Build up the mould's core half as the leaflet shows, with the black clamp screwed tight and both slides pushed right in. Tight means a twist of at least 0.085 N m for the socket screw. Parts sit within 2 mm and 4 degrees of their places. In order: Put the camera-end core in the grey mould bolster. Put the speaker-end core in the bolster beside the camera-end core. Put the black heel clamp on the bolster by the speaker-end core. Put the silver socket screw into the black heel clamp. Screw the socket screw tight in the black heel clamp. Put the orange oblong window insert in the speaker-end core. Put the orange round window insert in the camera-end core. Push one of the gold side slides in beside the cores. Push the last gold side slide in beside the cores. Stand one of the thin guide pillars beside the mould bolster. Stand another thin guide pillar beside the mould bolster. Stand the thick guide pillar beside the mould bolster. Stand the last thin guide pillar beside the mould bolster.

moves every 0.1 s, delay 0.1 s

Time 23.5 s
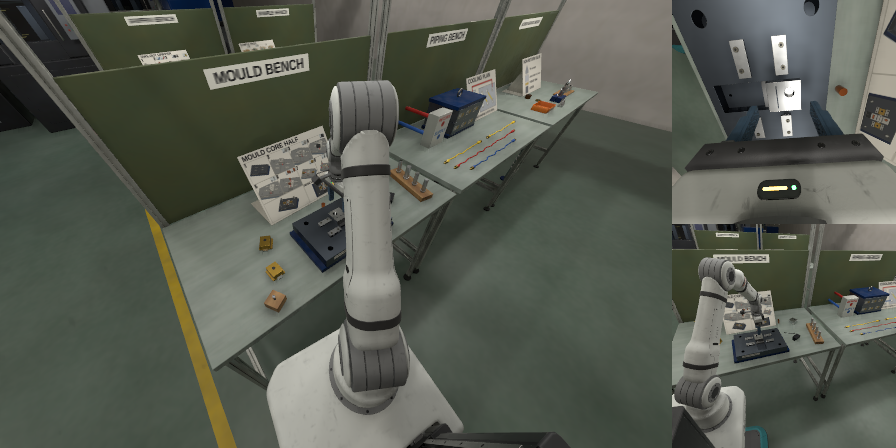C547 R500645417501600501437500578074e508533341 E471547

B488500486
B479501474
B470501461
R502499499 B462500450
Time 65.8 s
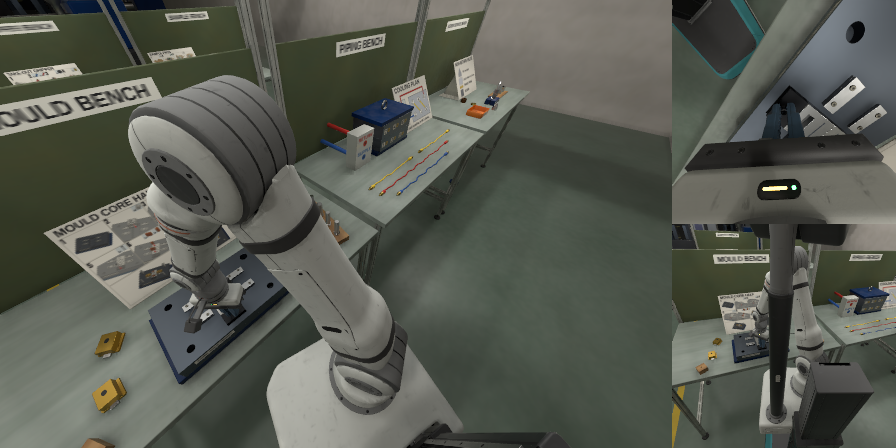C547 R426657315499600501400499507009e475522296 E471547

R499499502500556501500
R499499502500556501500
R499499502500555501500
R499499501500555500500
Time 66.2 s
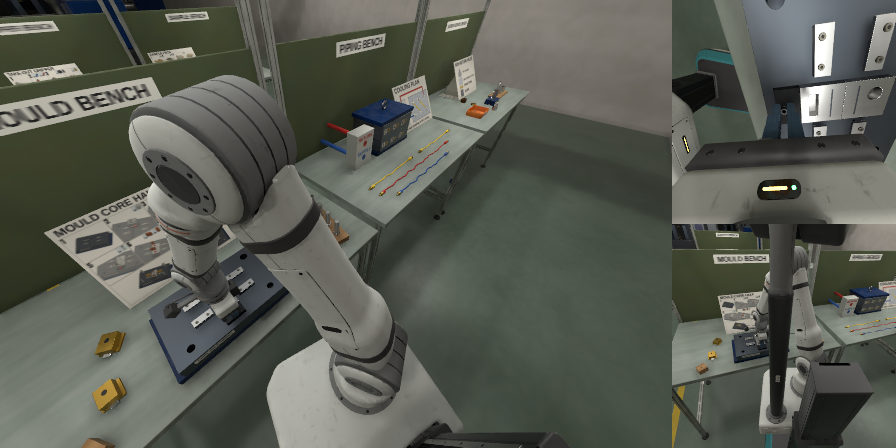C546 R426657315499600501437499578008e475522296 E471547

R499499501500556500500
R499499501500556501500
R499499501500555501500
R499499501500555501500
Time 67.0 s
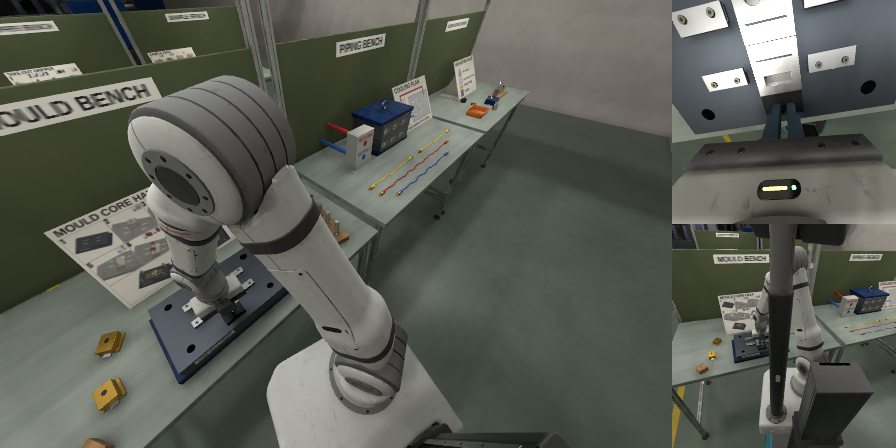C547 R426657315499600501581500559008e475522296 E471547

R499499501500555501500
R499499501500556501500
R499499501500556501500
R499499501500555501500
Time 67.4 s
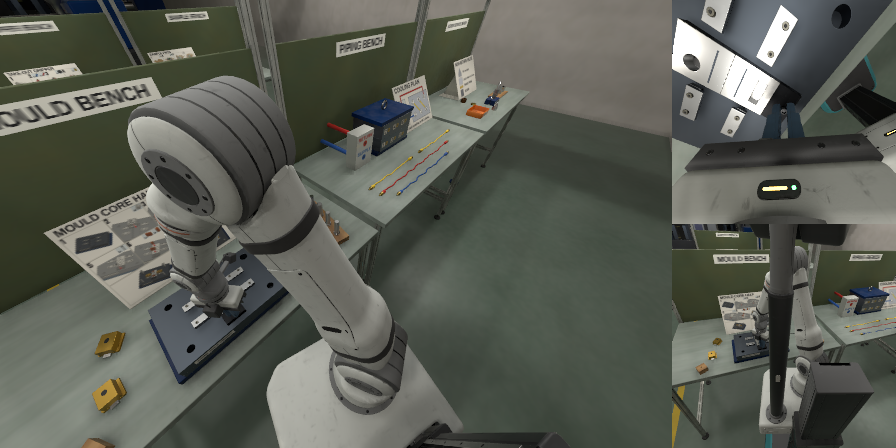C547 R426657315500600501598501481008e475522296 E471547

R499499501500555501500
R499499501500556501500
R499499501500556501500
R499499501500556501500
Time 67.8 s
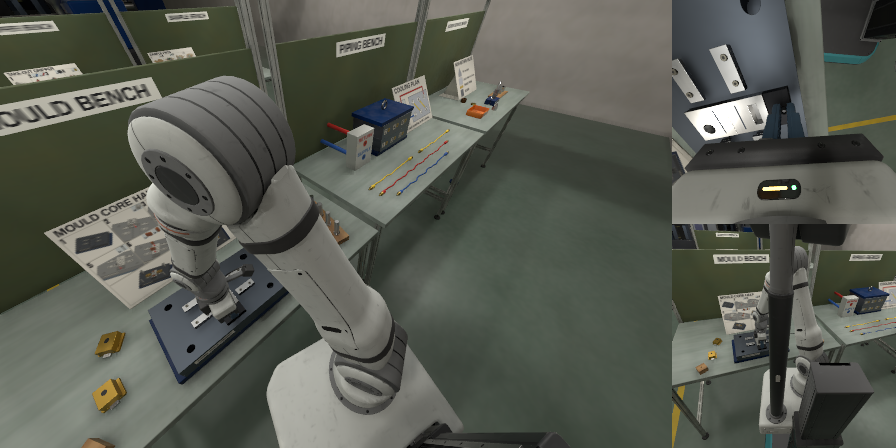C547 R426657315500600501554501416008e475522296 E471547

R499499501500552501500
R499499501501533501500
hold
hold
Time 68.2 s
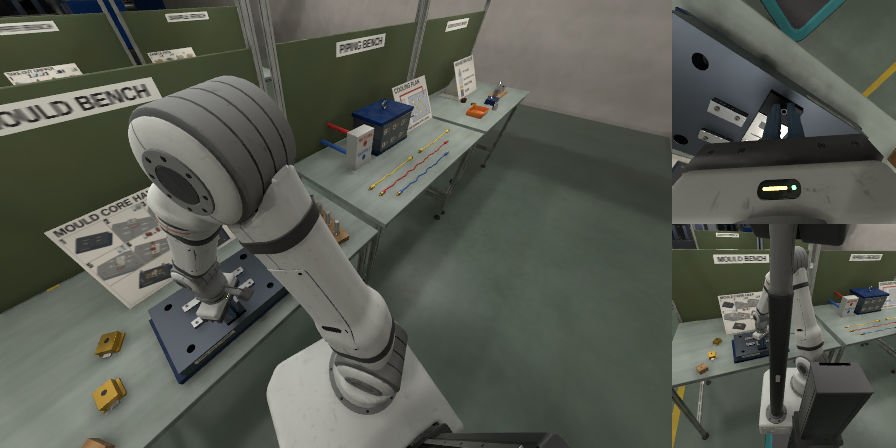C547 R426657315499600501488501401008e475522296 E471547

R499499501500500500500
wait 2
R499499501500500501510
R499499501500500501508
hold
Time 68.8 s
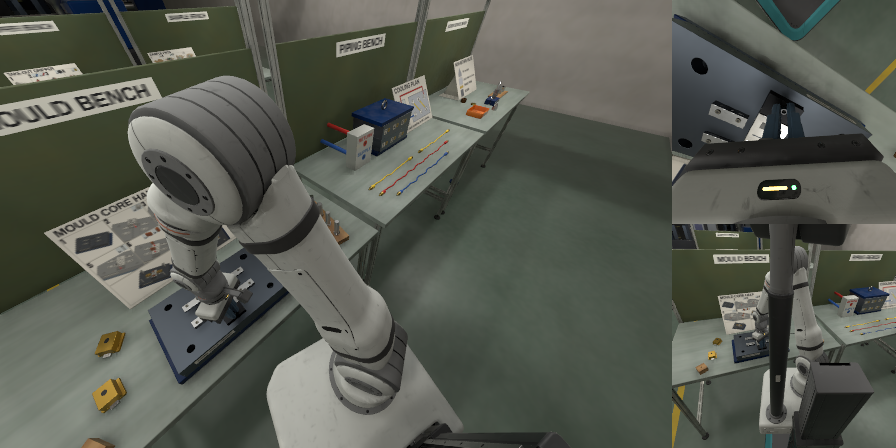C547 R426657315499600501486501401008e475522296 E471547

R499499501
R500499500500495500500
R500499500500476500500
R500500500501456500500
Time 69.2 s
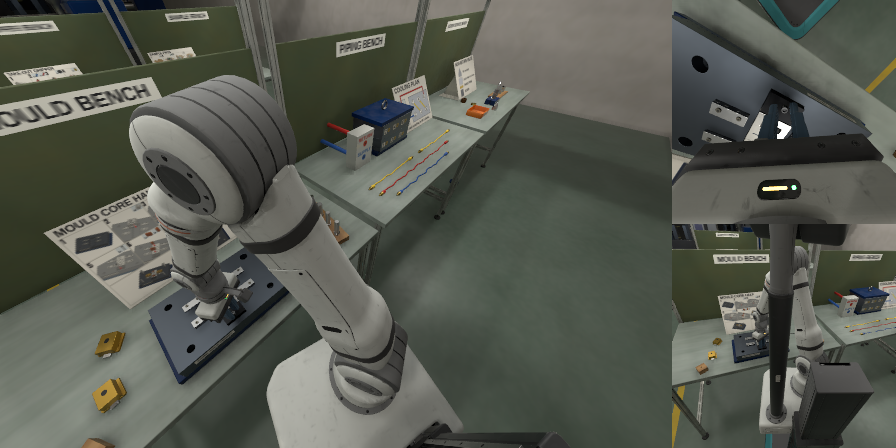C547 R426657315499600501488501401016e475522296 E471547

R500500500501445500500
R500500500500443499500
R501500500500443499500
R501500500500443500500
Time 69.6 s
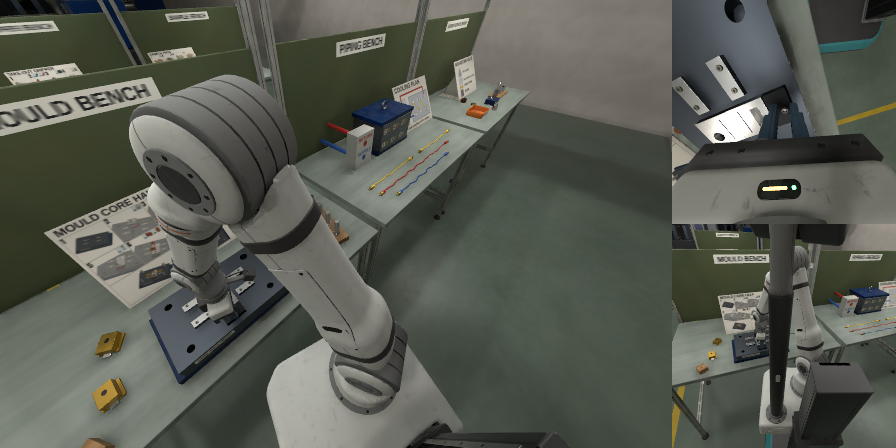C547 R426657315499600501557502418016e475522296 E471547

R500500500501443500500
R500500500501443500500
R500500500500443499500
R500499500500443499500
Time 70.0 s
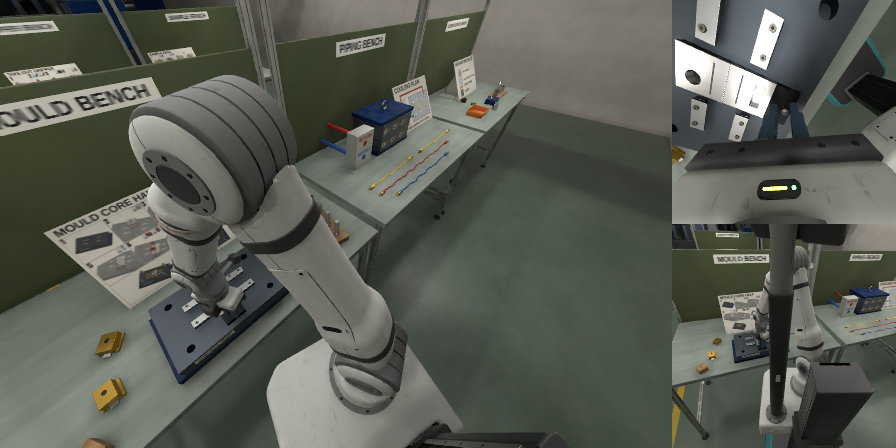C547 R426657315499600501599502487016e476522296 E471547

R500499500500443500500
R500500499501443500500
R501500500501443500500
R500500500500443499500
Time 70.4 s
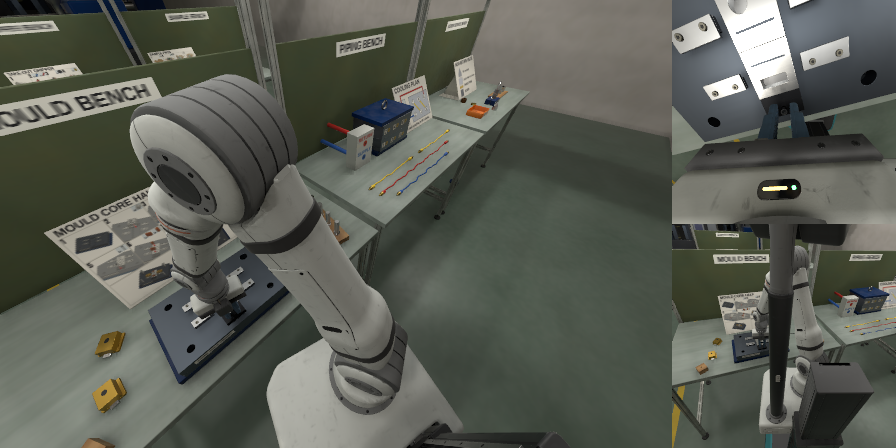C547 R426657315499600501576500565016e476522295 E471547

R500500500500443499500
R500500500501443499500
R500500500501443500500
R500500500500443500500
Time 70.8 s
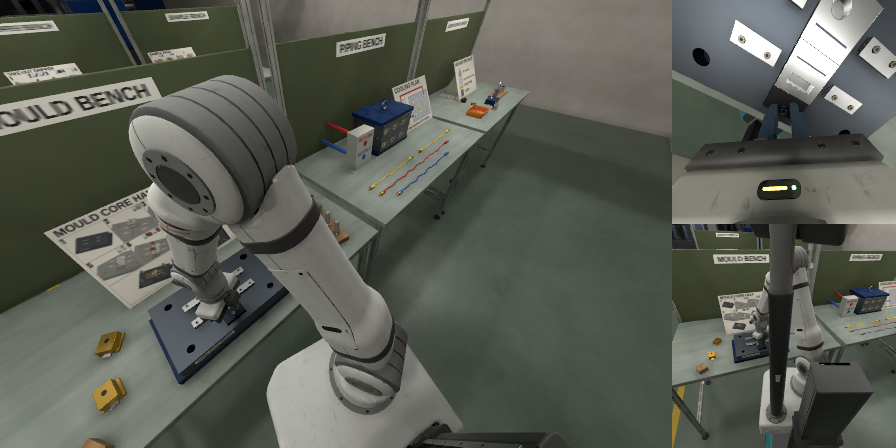C547 R426657315499600501503499600016e476522295 E471547

R501500500500443500500
R500499500501443499500
R500499500501443499500
R500500500500443500500
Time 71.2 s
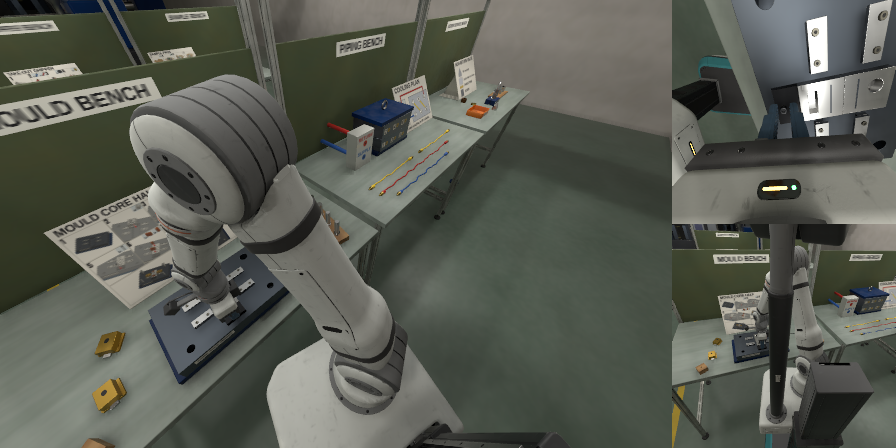C547 R426657315499600501428498569016e476522295 E471547

R501500500500443500500
R501500500500443500500
R500500499501443500500
R500500500501443500500
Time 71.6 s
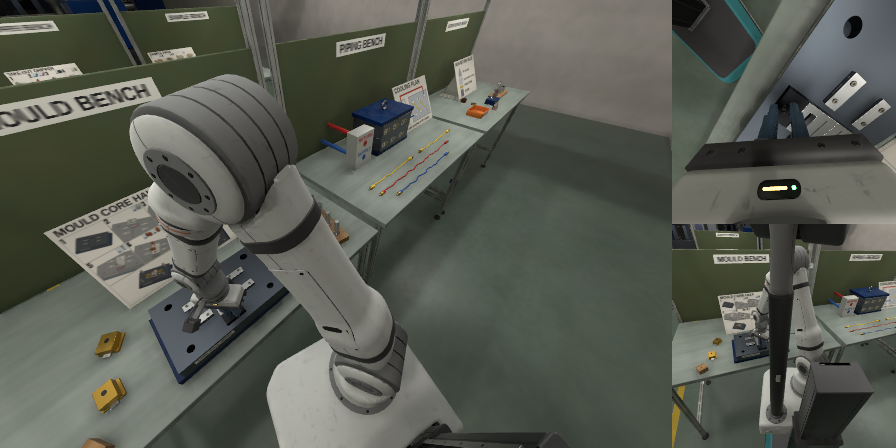C547 R426657315499600501400499492016e476522296 E471547

R500499500500443499500
R500500500500447499500
R500500500500467500500
R500500500500487500500
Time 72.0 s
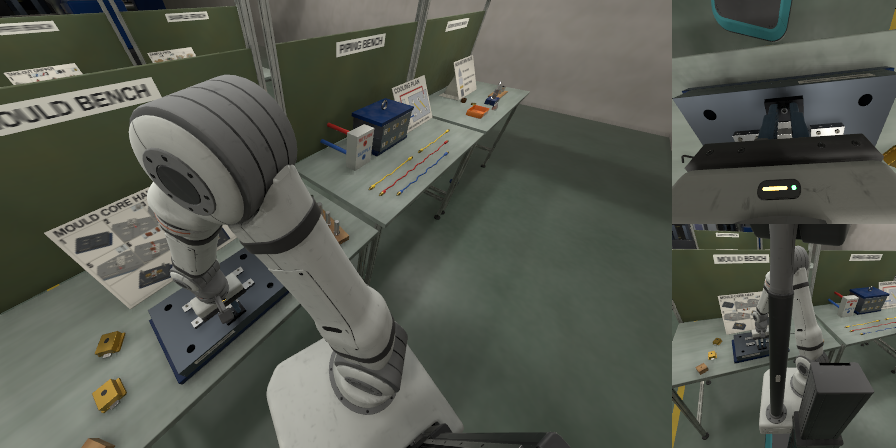C547 R426657315499600501437500422016e475522296 E471547

hold
hold
R500500500500501500484
hold
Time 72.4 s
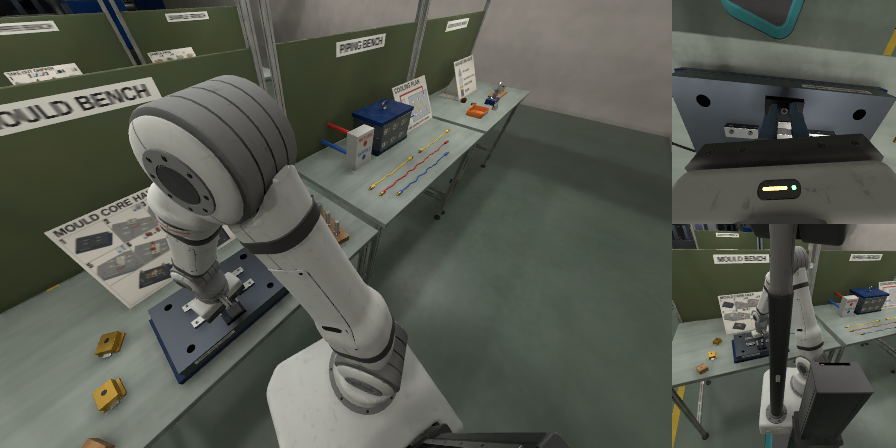C547 R426657315499600501447501415016e476522296 E471547

hold
hold
R500500500500504500500
R500500500500523500500
